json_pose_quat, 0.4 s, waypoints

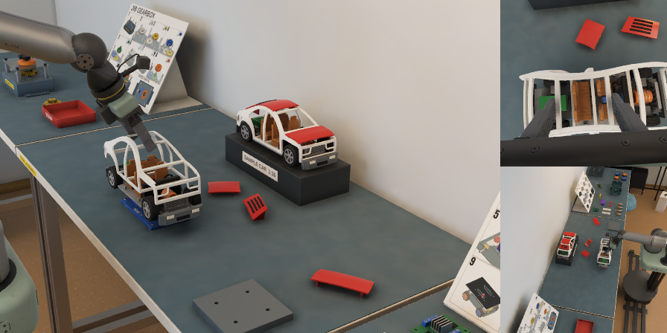R 454 201 159, 45 0 -89, 0 -100 0, 72. Base. Camera -78 -1051 671, 50 77 -39, 84 -54 0
{"arm": {"position": [0.454, 0.201, 0.159], "rotation": [0.002, -0.973, 0.001, -0.233], "gripper": 0.072}, "base": [0.000, 0.000, 0.000]}

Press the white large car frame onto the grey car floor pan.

{"arm": {"position": [0.454, 0.201, 0.149], "rotation": [0.002, -0.973, 0.000, -0.232], "gripper": 0.062}}
